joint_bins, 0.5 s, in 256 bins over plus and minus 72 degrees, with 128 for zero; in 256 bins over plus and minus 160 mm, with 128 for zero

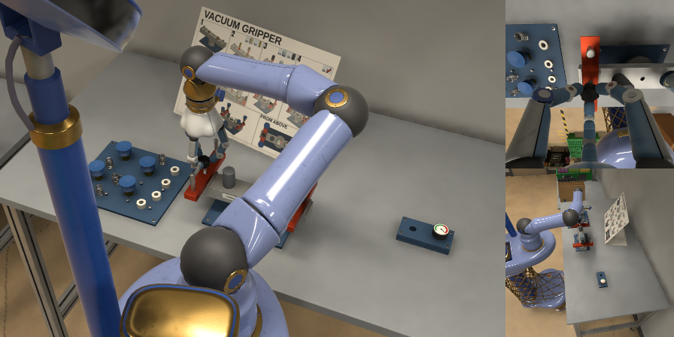R joints -138 -68 -90 111 -70 83 -157, 474 100 152, 0 0 -100, -72 -69 0, 24, tips 0 -20 146, 17 9 146, -18 10 146. Torso joints 570. Base. Camera -602 -137 1145, 73 9 -68, 13 -99 1

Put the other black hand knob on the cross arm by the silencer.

128 127 127 129 127 127 128 16 128 128 128 128 128 128 128 128 128 128 128 128 128
